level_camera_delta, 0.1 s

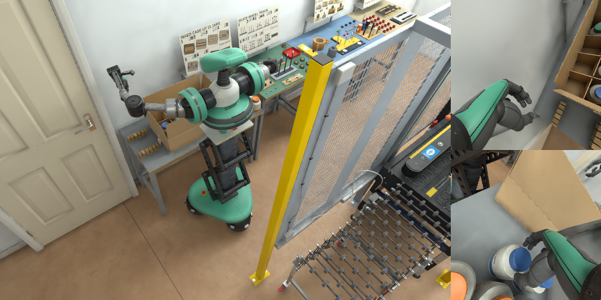R 63 1642 1943, -7 99 11, -81 1 -58, 61, tips 15 9 124, 23 85 126, 6 85 126, -10 40 66, -21 39 60. L -642 1383 1603, 3 97 -26, 10 -26 -96, 17, tips 15 -31 124, 24 -62 125, 6 -63 125, -10 -40 66, -21 -39 59. Base. Camera 1765, 1 78 63, 100 -1 0

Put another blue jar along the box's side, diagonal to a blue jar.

R500508500500500500496t500506500i500498500m500497500r500500499l500501499 L500500500500500500501t500500501i500500500m501500500r500500500l501500499
